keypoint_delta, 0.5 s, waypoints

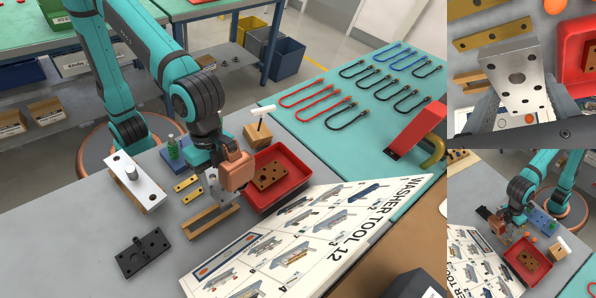R 15 499 298, 21 93 -29, 81 0 59, 56. Camera 575, 5 77 63, 100 -6 0

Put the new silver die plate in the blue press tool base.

R491496507542500511496500528
